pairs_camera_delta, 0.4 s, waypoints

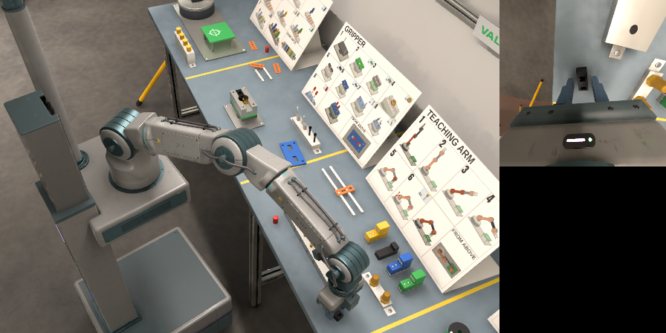R 214 356 1211, 0 67 74, 77 -47 43, 34. Base. Camera 1160, 0 -67 -74

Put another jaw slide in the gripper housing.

position x=+0 y=-5 z=-5 grip=-34 | base forward=+0 left=+0 turn_left=+0.0
